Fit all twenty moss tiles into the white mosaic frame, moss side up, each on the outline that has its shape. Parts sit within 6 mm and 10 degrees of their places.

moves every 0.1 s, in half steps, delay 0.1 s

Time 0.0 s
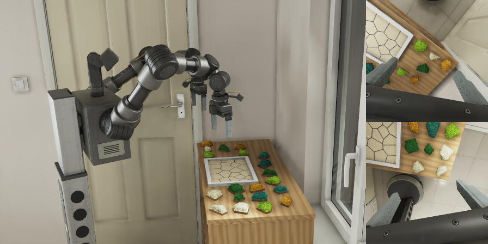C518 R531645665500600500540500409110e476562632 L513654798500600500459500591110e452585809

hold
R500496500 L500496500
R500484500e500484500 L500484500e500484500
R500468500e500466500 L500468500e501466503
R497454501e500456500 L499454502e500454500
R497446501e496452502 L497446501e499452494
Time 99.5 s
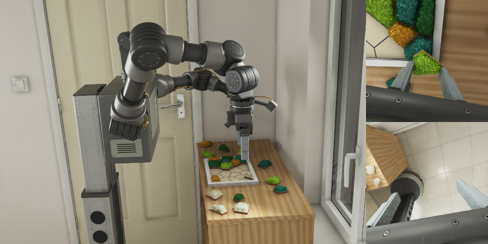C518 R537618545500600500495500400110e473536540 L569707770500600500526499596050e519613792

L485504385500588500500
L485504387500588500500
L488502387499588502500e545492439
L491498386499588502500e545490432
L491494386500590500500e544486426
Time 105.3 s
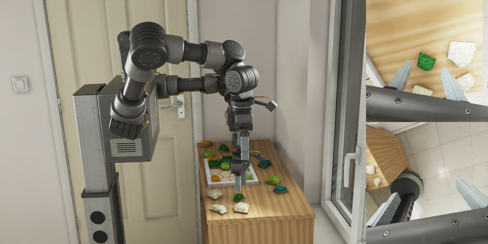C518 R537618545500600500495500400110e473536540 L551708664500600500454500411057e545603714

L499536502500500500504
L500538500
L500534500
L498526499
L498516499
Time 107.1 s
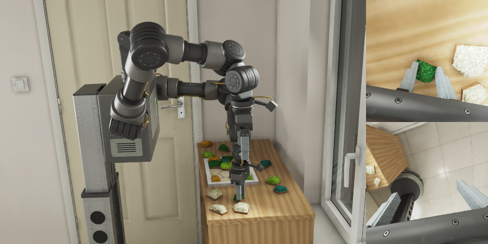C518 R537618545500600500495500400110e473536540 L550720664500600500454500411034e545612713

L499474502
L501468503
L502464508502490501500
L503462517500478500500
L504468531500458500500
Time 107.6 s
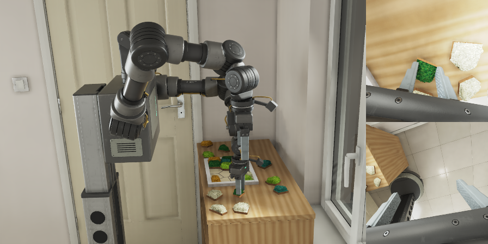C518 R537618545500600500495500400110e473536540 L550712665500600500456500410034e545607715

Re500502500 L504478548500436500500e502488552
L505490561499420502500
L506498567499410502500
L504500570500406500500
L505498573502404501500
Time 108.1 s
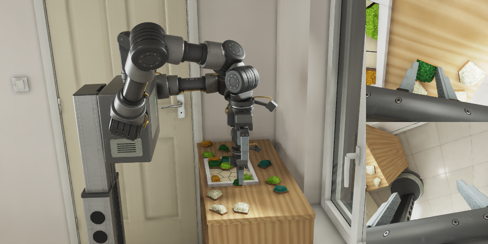C518 R537618545500600500495500400110e473536540 L552707678500600499515499401034e546606730

L502498570502404501500e490508570
L501500568500404500500e489508567
L503502569500404500500e487510568
L506504571500404500500e482514567
L508502572500404500500e480512566
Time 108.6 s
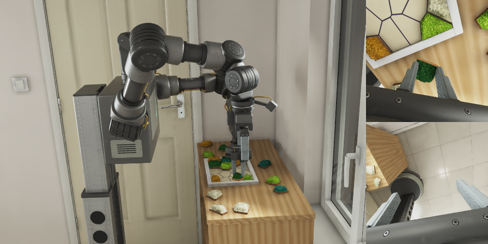C518 R537618545500600500495500400110e473537540 L553707697500600500587500450034e543609750

Re501496498 L505502573500404500500e476510566
L502502570502404501500e475512560
L505500565500406500500e474506557
L506502559500414500500
L507502555500426500500
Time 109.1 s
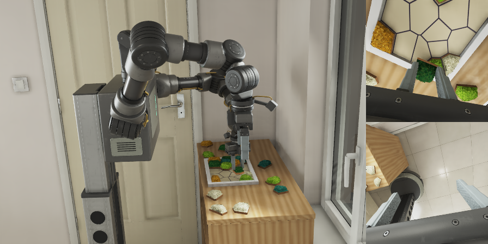C518 R537618545500600500495500400110e474536540 L554708716500600500593500536034e536612767

L507510540500448500500
L502522526500468500500
L501516510500484500500
hold
hold
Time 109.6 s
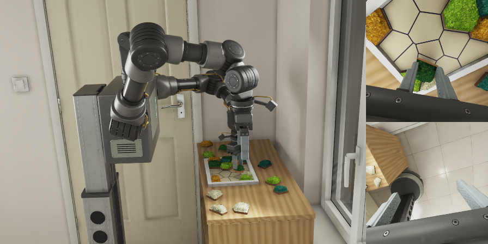C518 R537618545500600500495500400110e473536540 L555711725500600500570500572034e532615774

hold
L499506502
L499512502500502500500
L499516502
L499518497
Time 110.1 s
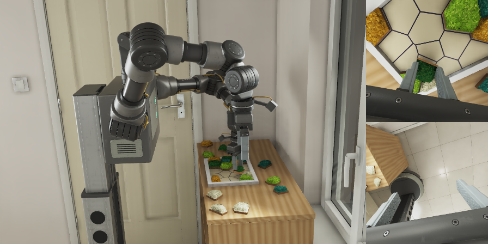C518 R537618545500600500495500400110e473536540 L555712725500600500570500572034e532616774

L501520496
L501518496
L501514498
L503510499
L503508499
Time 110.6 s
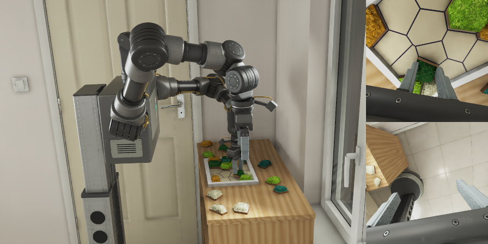C518 R537618545500600500495500400110e473536540 L555717724500600500570500571034e532619773

L503506499
L501504498
hold
hold
L500502500500500500514
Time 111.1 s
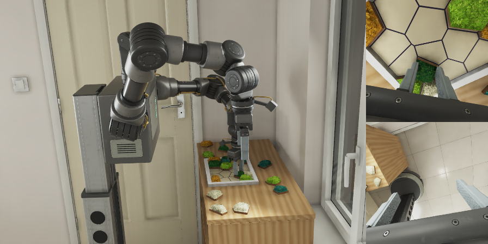C518 R537618545500600500495500400110e473536540 L556718724500600500570500571034e533620772

L500502500500500500508
hold
hold
hold
hold
L500496500
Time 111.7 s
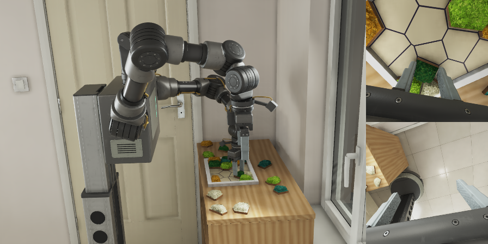C518 R537618545500600500495500400110e473536540 L556719724500600500570500571042e533620772

L500490500
L499482502
L499474502
L499468502
L496464492500504500500e503472499
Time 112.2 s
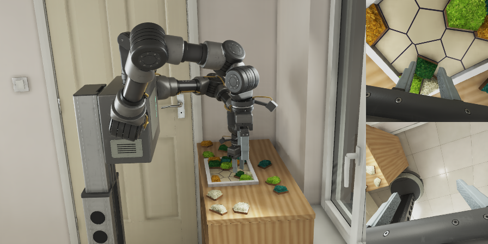C518 R537618545500600500495500400110e473536540 L556714724500600500570500571042e532618773

L490462479500512500500e508468491
L480472451500524500500
L469484427502534501500
L464490405500542500500
L463496392500548500500
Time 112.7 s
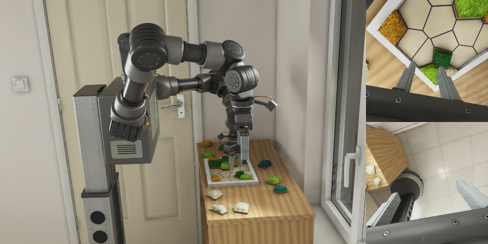C518 R537618545500600500495500400110e473537541 L552707715500600500581500559042e536613767

L459502387500552500500e536502394
L457504388500550500500e533484385
L456504389499550502500e526482381
L454504391499550502500
L458500389500550500500
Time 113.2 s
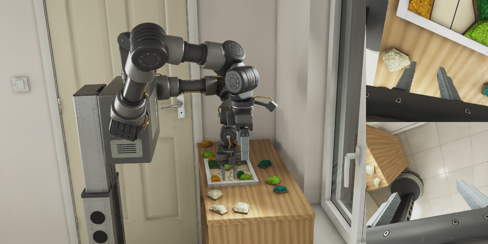C518 R537619545500600500495500400110e473536540 L540708683500600500599500512042e545611739

L457498388500550500500
L454498388500550500500
L452500392500550500500e484498382
L457500402498546499500
L466502418498538499500
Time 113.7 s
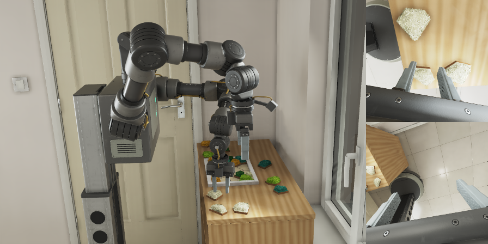C518 R537618545500600500495500400110e473536540 L528708653500600501594500467042e544612708

L476506441499528502500
L489506466500516500500
L495504485498508499500
hold
hold
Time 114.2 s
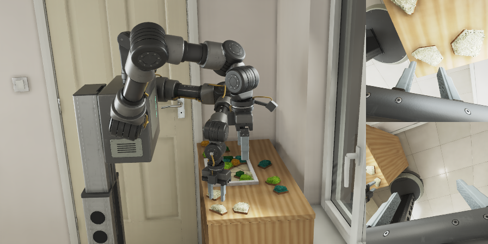C518 R537618545500600500495500400110e473536540 L523709642500600500586500450042e540612693

L500502500500500500539
L500506500
L499512502
L501518503
L502526501
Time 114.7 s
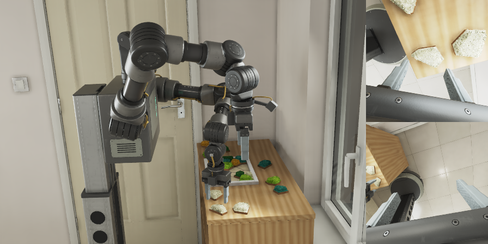C518 R537618545500600500495500400110e473536540 L523711642500600500586500450076e540614693

L501530498
L500532500
L500528500
L500522500
L501514503
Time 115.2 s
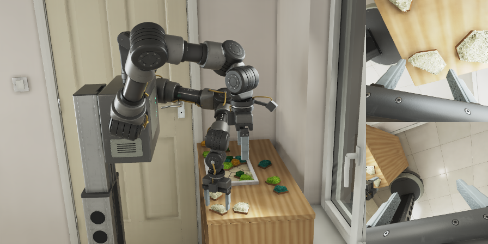C518 R537618545500600500495500400110e473536540 L523718642500600500586500450081e539619693

hold
L500502500500498500500
L500500500
hold
L500500500500500500472
hold
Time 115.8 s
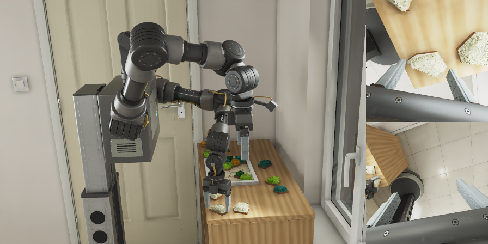C518 R537618545500600500495500400110e473536540 L523720642500600500587500450081e539621693

hold
hold
hold
hold
L500498500
L499490502
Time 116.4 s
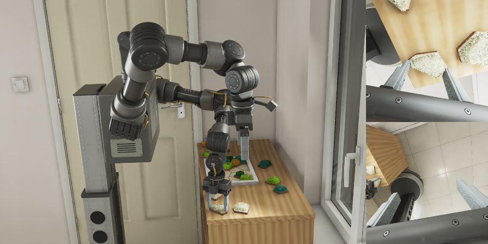C518 R537618545500600500495500400110e473536540 L523720642500600500587500450064e539621693

L499480502
L499472502e503476499
L501468503e504468501
L502464511500504500500
L507462526500508500500
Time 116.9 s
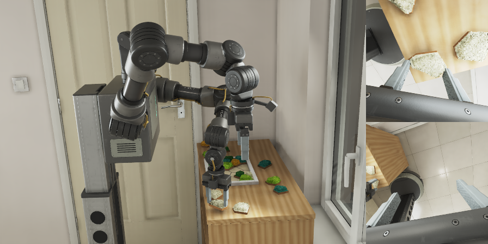C518 R537618545500600500495500400110e473536540 L523714643500600500587500450064e540616693

L515470553500512500500
L525482579500518500500
L533492599499524502500
L536496610501526503500
L534498611502528501500
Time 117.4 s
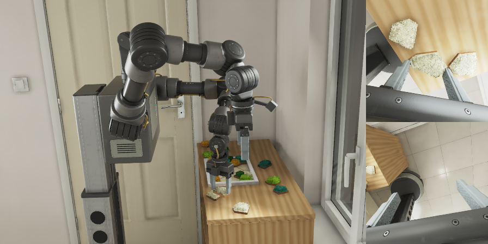C518 R537618545500600500495500400110e473536540 L528708658500600500579499439064e544609709

L533498610500528500500e503480605
L532500612500528500500e496482608
L531502616500528500500e490484610
L532502615500528500500
L533498613500528500500
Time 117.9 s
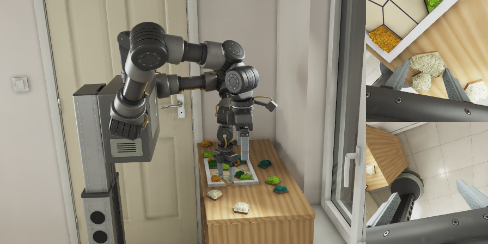C518 R537618545500600500495500400110e473536540 L538708691500600500558500419064e545605739

L529498601500524500500
L527500587501520498500
L520512561501516498500
L515522536501510498500
L506518516
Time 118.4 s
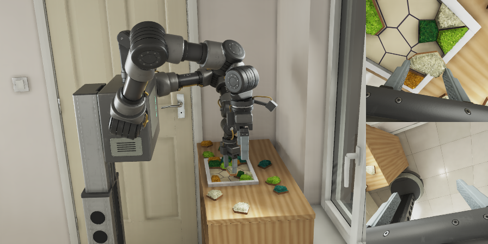C518 R537618545500600500495500400110e474535539 L545709714500600500542500409064e538603762

hold
hold
hold
hold
L500506500
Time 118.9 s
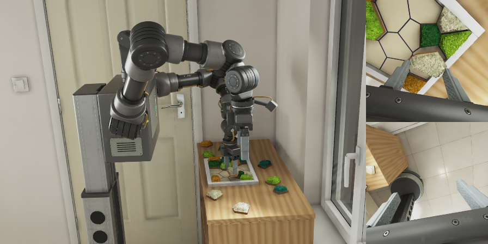C518 R537618545500600500495500400110e474535539 L546711715501600500541500409064e538605763

L500512500
L500518500
L501520498
L503520499
L503518499
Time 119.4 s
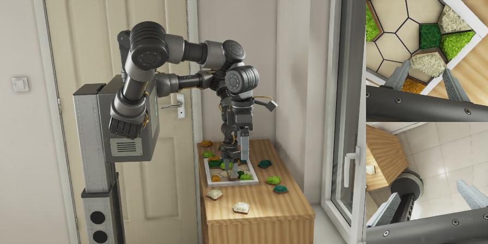C518 R537618545500600500495500400110e474535539 L546715715500600500541500409064e538608763

L507514497
L511510498
L509508497
L504508498
hold
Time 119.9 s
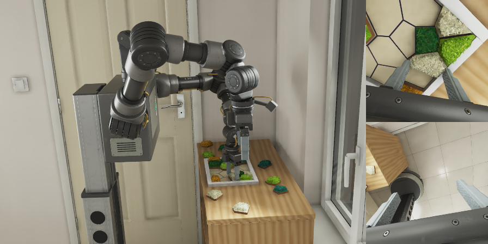C518 R537618545500600500495500400110e474535539 L548718714500600500541500409064e538610762

L500502500
hold
hold
L500502500499500502514
L500502500499500502506
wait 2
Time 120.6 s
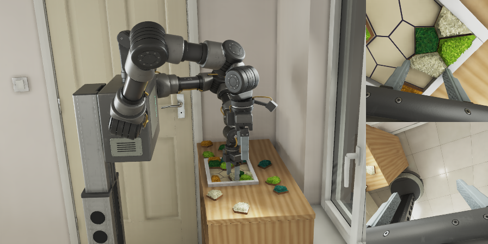C518 R537618545500600500495500400110e474535539 L548718714500600500541500409067e539611761

L501496498
L501486498
L500476500
L500470500
L502464508500498500500
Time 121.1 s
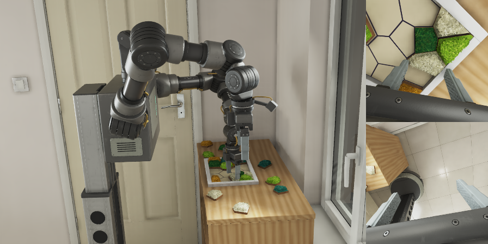C518 R537618545500600500495500400110e474535539 L548717714500600500541500409070e538609762

L501462520500492500500
L499468542500482500500
L500482569500472500500e471478555
L499492593500462500500e453500582
L497498610500452500500e437516600
